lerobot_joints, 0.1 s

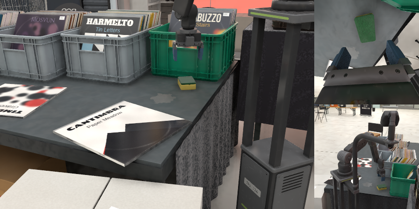R joints -19 66 91 -5 20 40, 458 101 137, 5 -1 -100, -28 -96 0, 94. Camera -702 689 458, 86 -33 -38, -37 -93 -2
{"j1.pos": -19.0, "j2.pos": 66.5, "j3.pos": 90.8, "j4.pos": -4.9, "j5.pos": 20.3, "j6.pos": 39.6, "grip.pos": 100}

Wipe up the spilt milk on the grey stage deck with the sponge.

{"done": true}
